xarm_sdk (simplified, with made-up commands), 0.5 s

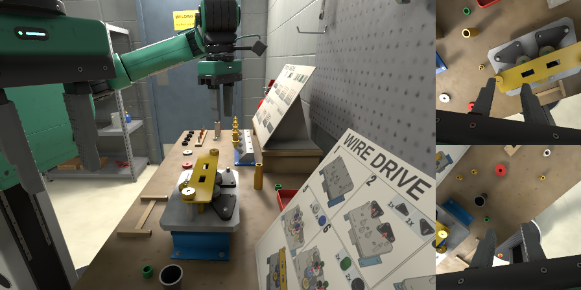R 504 -247 294, 0 -1 -100, -36 -93 0, 37. L 552 135 257, 0 0 -100, -36 -93 0, 37. Base. Camera 693 -383 379, -27 90 -36, 96 27 -4
right.set_servo_cartesian([504.0, -247.0, 294.1, 179.7, -0.1, -21.0])
right.set_gripper_position(284)
left.set_servo_cartesian([551.7, 134.7, 257.3, -179.7, 0.0, -21.2])
left.set_gripper_position(284)
base.move(0.0, 0.0, 0.0)

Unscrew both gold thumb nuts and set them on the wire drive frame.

right.set_servo_cartesian([523.2, -132.3, 239.6, 180.2, -0.3, -49.1])
left.set_servo_cartesian([525.3, 163.7, 179.0, -179.7, 0.2, -36.7])
base.move(0.2, -0.2, 0.0)
